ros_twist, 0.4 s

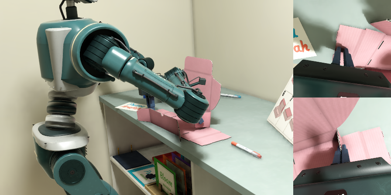R 449 -102 841, 46 -2 -89, -1 -100 1, 2. L 394 223 815, 1 -10 -100, 8 -99 10, 11. Base. Camera -323 -1408 1338, 38 89 -25, 91 -41 -8

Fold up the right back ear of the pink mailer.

right_twist: {linear: {x: 0.006, y: 0.034, z: -0.001}, angular: {x: -0.08, y: 0.00, z: -0.72}}
right_gripper: {position: 0.003}
left_twist: {linear: {x: 0.000, y: 0.000, z: 0.000}, angular: {x: 0.00, y: 0.00, z: 0.00}}
left_gripper: {position: 0.010}
cmd_vel: {linear: {x: 0.000, y: 0.000}, angular: {z: 0.000}}
